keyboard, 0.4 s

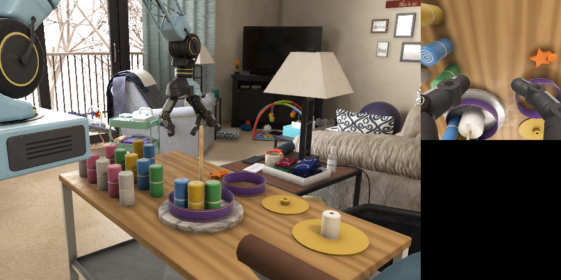R -91 284 1280, -2 100 -8, 88 6 47, 58, tips 0 -42 176, 30 125 157, 0 39 178, -30 121 160. Camera 473, 0 24 97, 100 -1 0

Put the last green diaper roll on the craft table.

> d64 r8 s65 i6 q14 j3 ring 0 1 -2
